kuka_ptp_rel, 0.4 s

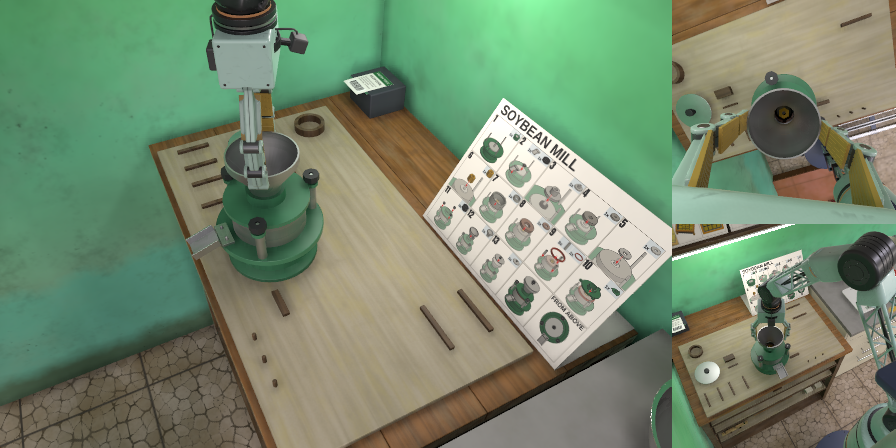R joints -21 30 112 0 38 47, 670 250 258, 0 0 -100, -44 -90 0, 131. Torso joints 230. Base. Camera 463 -462 835, 31 62 -72, 90 -44 0

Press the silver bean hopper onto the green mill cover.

PTP_REL {A1 0.01, A2 0.63, A3 0.40, A4 -0.01, A5 -1.04, A6 0.00}
GRIP(117.5)
